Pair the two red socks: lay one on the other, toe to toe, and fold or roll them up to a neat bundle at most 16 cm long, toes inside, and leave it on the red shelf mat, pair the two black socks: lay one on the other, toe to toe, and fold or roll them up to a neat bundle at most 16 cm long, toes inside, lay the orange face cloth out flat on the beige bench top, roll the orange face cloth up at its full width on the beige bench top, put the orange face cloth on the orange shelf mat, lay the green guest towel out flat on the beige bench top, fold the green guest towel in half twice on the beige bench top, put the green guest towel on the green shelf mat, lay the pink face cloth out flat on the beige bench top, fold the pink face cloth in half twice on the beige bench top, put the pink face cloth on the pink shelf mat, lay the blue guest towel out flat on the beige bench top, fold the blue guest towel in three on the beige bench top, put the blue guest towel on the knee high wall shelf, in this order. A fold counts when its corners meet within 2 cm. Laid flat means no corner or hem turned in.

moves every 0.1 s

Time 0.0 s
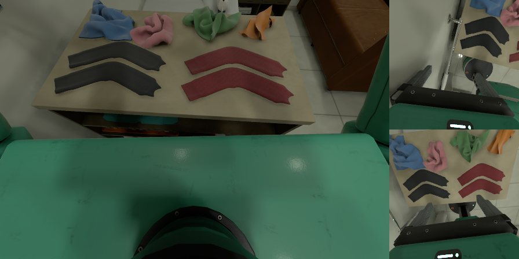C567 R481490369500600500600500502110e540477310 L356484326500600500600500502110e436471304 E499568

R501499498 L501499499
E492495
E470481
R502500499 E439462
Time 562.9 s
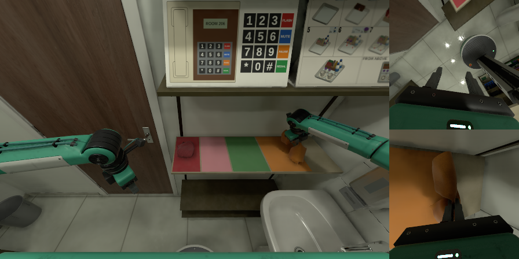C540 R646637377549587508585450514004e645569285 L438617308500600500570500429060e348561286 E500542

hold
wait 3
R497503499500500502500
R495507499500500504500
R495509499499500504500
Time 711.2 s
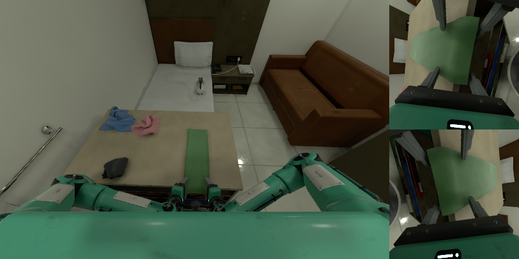C548 R512677306477564573504426567072e605615302 L486677307530564571497574433072e381624286 E500550

R500502503505496503500 L499502504505503497500
R501501505505497503496 L499501505505504497496
R501499500504497502500 L500499500504503498500
R500496494504498501496e506504492 L500497493503502498496
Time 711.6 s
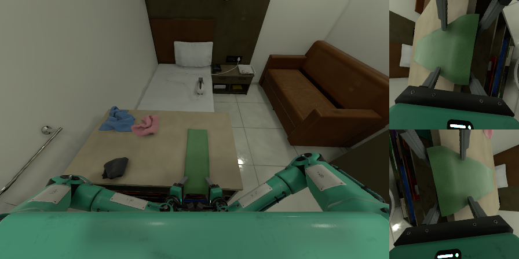C548 R512677307472559576503422562068e607614302 L486677308535559573497578438068e379623284 E500550

R499495490504498501500 L500495490503502498500
R500496489504498502490 L499495489504502498490
R500496491503498502493e504504493 L499496490503502499493
R500495492502498501496e506505491 L500496492503502499494
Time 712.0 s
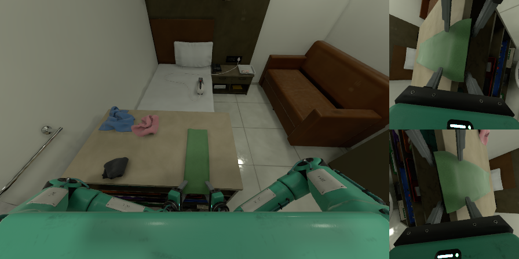C548 R512675303468554578503419558057e609617298 L486675304539555574497581442057e377623282 E500550

R500494493503498501500e505503493 L500494493503502498493e498498500
R500495493503498501493 L500494493502501498496
R500495494 L500494495501501499500
R500495496500500500496 L500495496501501500495
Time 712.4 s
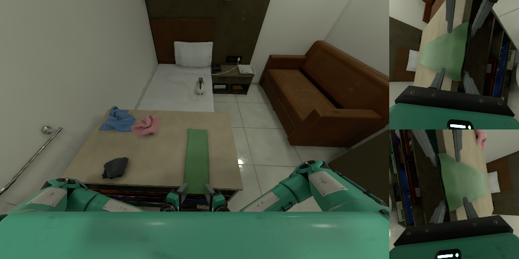C548 R512673301466552579503417556045e610618296 L486673302541552575498583444045e376623282 E500550

R500494497 L500495498
R500495498 L500495498
R500497498 L500496498
hold
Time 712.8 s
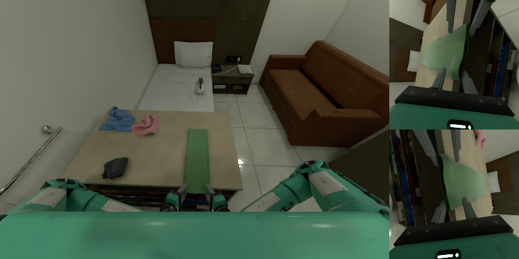C548 R512672300466552578503417556041e610618296 L486671301541551575497583445040e376623281 E500550

R500499499
hold
R500499499500500500496 L500499499500500500497
R500498499 L500498498500500500507
R500496498501500500497 L500496498500500500506
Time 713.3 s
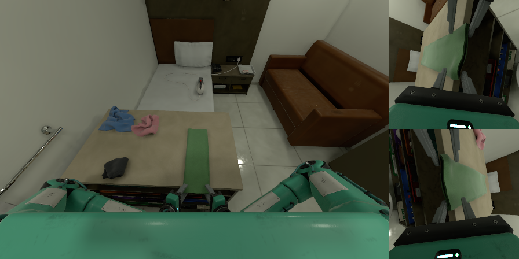C548 R512671300466552578503417556034e611618296 L486671300541552575497583444037e376623281 E500550

R500496498 L500496498
R500496498500500500496 L500496498500500500496
R500496498 L500496498
R500496499500500500496 L500496498500500500496
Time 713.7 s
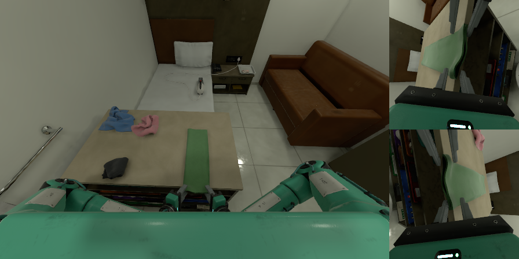C548 R512670299466552579503417556026e611618296 L486669300541552575497583444026e375623281 E500550

R500496500 L500496499
R500496500 L501497499500500500497
R500499500 L501499500
R500501501500500500496 L500501502500500500497
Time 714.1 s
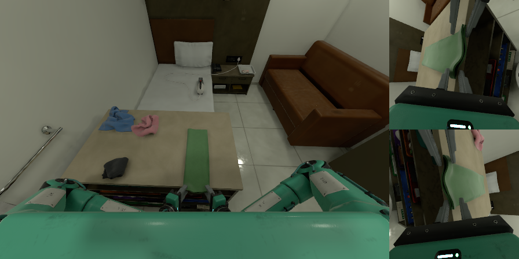C548 R512669300466552579503417556022e611618296 L486669300541552575497583444020e375623281 E500550

R500502502 L500501503
R500501502 L500502502
R501501502 L500502502
R501502501 L500502502
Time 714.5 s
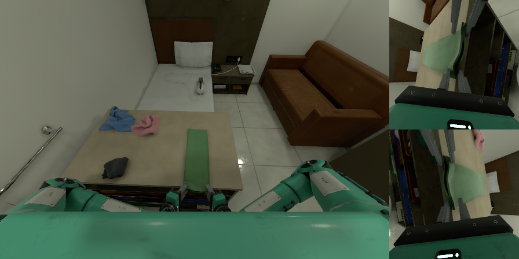C548 R512670301466552579503417556022e611617296 L486670302542552575497583444020e375622281 E500550

R500501500
R500500499500500501503 L500500500
hold
R500500499500500500495
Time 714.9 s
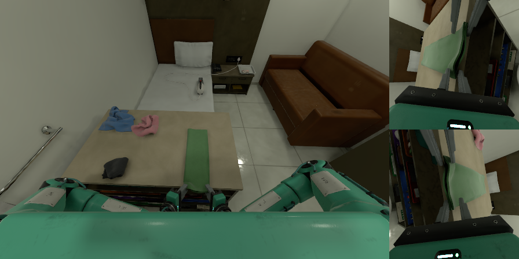C548 R512670301466552578503417556023e612617296 L486670302542552575497583444020e375622282 E500550

hold
hold
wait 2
R500502498500500500488
R500504496500500500487e496501501
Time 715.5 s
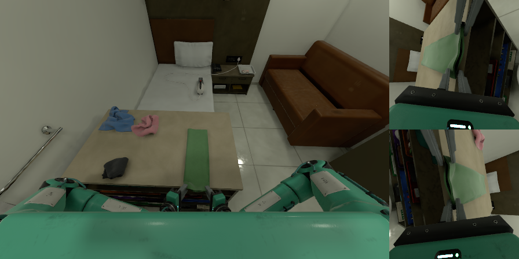C548 R512670301466552578503417556010e611617296 L486670302541552575497583444020e375622282 E500550

R500503496500500500497
hold
hold
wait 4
L500501499500500500513
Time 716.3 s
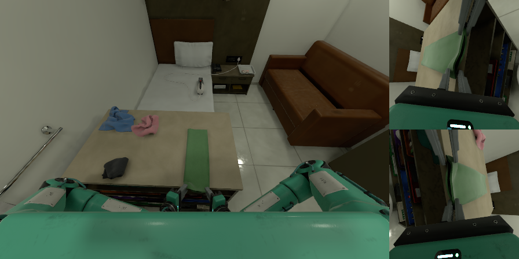C548 R512672300466552578503417556006e611618296 L486670302541552575497583444020e375622282 E500550

L500503499500500500526
L500504499
L501503500500500500504
L501503501
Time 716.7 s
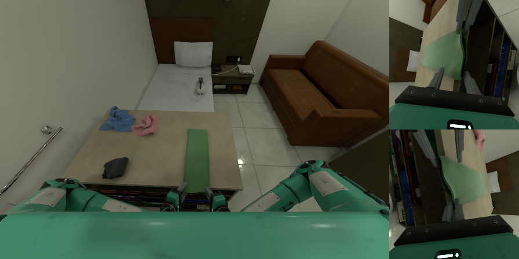C548 R512672300466552578503417556006e611618296 L486672302541552575497583444050e376623281 E500550

L500504501500500500504
L500505501e502500503
L500506501e503500503
L500506500e502501501
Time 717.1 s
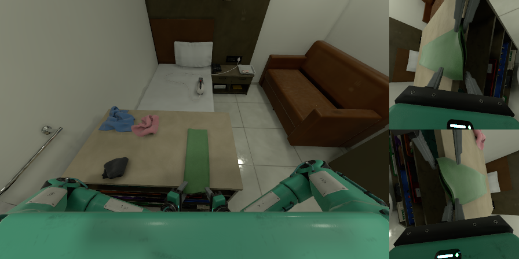C548 R512672300466552578503417556006e611618296 L486674303541552575497583444054e376623282 E500550

L500507498e502502499
L500508497
L500507497
L500504497
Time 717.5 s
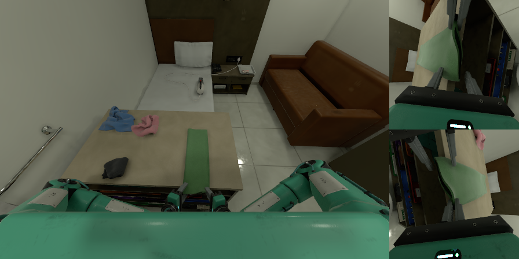C548 R512671300466552578503417556006e611618296 L486678302541552575497583444054e377624281 E500550

L500502496
L500501496
L500500496
hold
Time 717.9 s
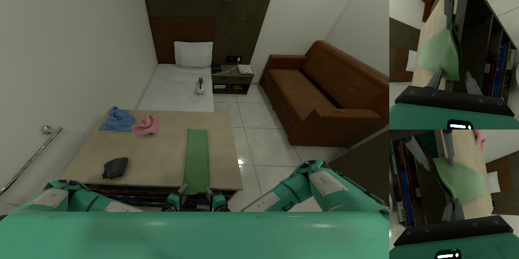C548 R512672300466552578503417556006e611618296 L486678302541552575497583444055e377624281 E500550

hold
hold
L500497500500500500505
L500495501500500500504
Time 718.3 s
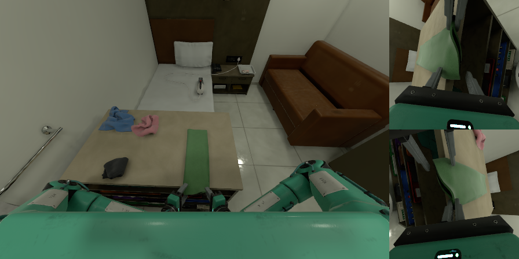C548 R512672300466552578503417556006e611618296 L486677301541552575497583444060e377624280 E500550

L500495504
L500497505500499500496
L500496502
L500495498500500500496
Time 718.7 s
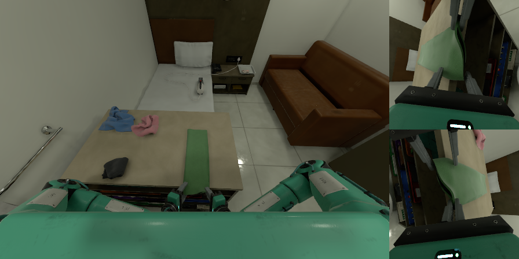C548 R512672300466552578503417556006e611618296 L486676303541552575498583444051e376624281 E500550

L500495496
L500495496500500500490
L500495495500500500494
L500495495500500500497
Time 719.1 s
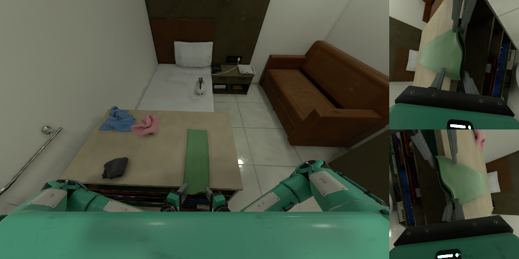C548 R512672300466552578503417556006e611618296 L486674301541552575498583444043e376624281 E500550

L500495496
L500495496501500500495
L500495497e500498503
L500495498500500500490
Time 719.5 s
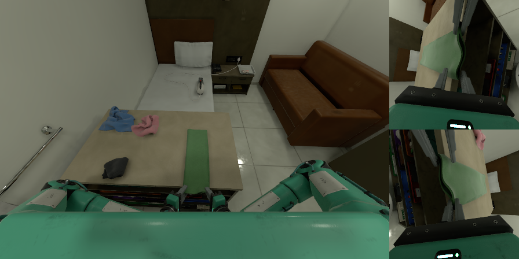C548 R512672300466552578503417556006e611618296 L486672300541551575498583444023e376624281 E500550

L500495499500500500494
L500495498500500500490
L500495498500500500490
L500496499500500500495
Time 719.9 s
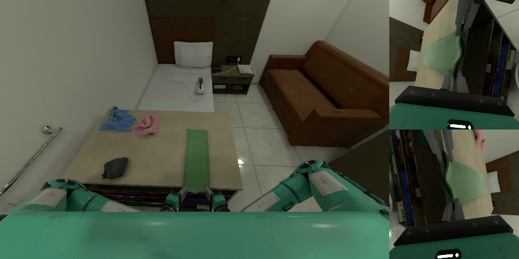C548 R512672300466552578503417556006e611618296 L486671300541552575498583444013e376623281 E500550

L500497500
L500497500
L500497500
hold
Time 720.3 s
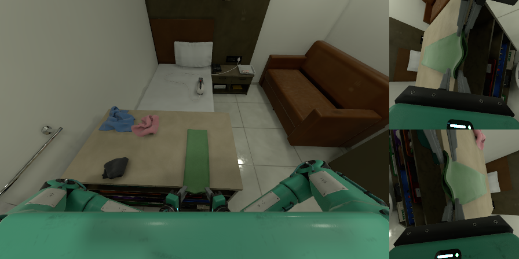C548 R512672300466552578503417556006e610618296 L486669300541552575498583444018e375623281 E500550

hold
hold
L500502498500500500490
L500504496500500500489
hold
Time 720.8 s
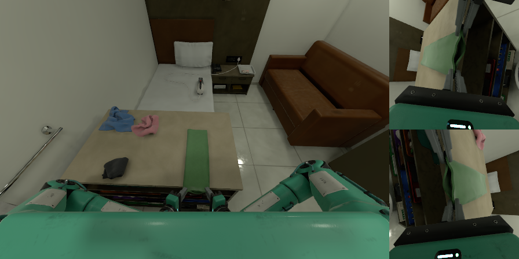C548 R512672300466552578503417556006e610618296 L486671299541552575498583444006e376623281 E500550

L500501498500500500497
L500500499
hold
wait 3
R500495501497500500500 L500495501497500501500
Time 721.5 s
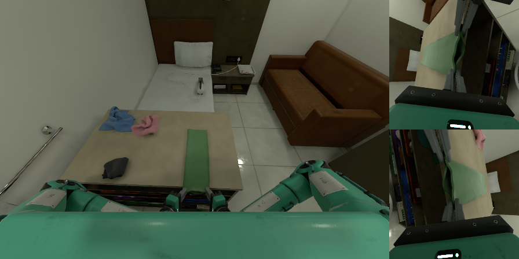C548 R512672300466552578503417556006e610618296 L486671299541552575498583444005e376623280 E500550

R500490502493501500500 L500491504493499501500
R500488502491501499500 L501489505491499501500
R500486502490501499500 L500489505490499501500
R500484503487501500500 L500486504487499502500e499487517
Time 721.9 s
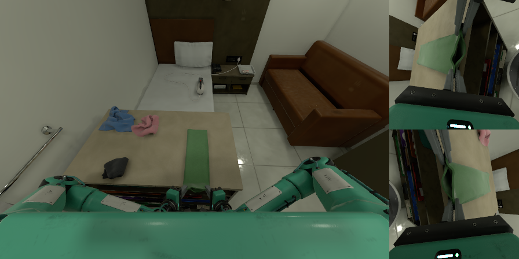C548 R512668301467560573503424564006e613614298 L486667301540560570497577436005e375621284 E500550

R500482502484501500500 L500483504484499502500e500484522
R501480502483501500500 L500481503482500502500e500483522
R500479502482500500500 L500480502482500502500e500482522
R500479502482500500500 L500479502483499502500e501480522
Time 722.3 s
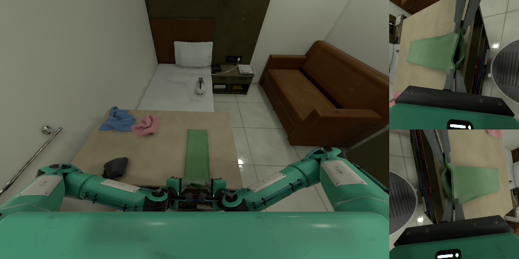C548 R512660302468575557504441580006e616604303 L486660303537576554496559420005e375613293 E500550

R500479501483501500500 L500479502483499502500e502479522
R500478501483501500500 L501478502482499502500e502478522
R500477501482500499500 L501477503482499502500e502477522
R500474502482500499500 L501474503483500502500e502476522
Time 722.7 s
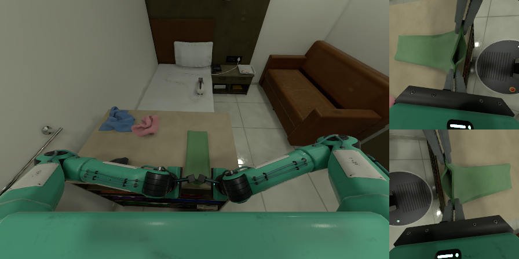C548 R512650304469589534505466594006e618592309 L486650304534589531496534406005e376605302 E500550

R500471503483500499500 L500472503483500502500
R500469503483500499500 L500469503483500502500
R500468503483501499500 L501467503483500502500
R501467504483501499500 L501467502483500503500
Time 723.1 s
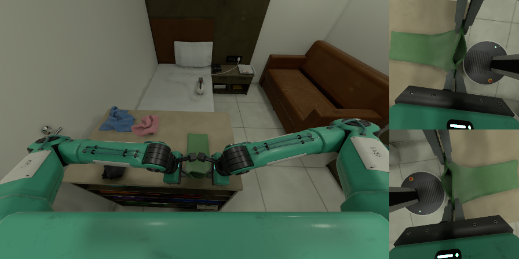C548 R512636305470595511505490599005e620578313 L486636306531595508495510401005e377594310 E500550

R501469503485500499500e504472505 L500469502485500503500
R500481501490500500500 L500480501490500501500
R500493499
L500499498
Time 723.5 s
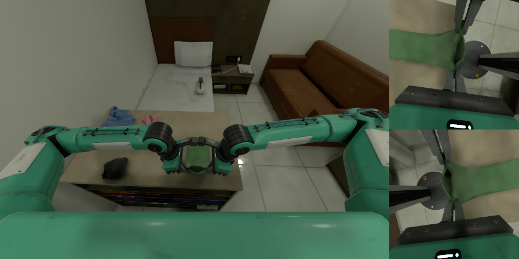C548 R512628307470595497505505600005e621571314 L486628307529596494495495400005e379589313 E500550

hold
hold
hold
hold
R499488490496500500500 L499489491496500500500
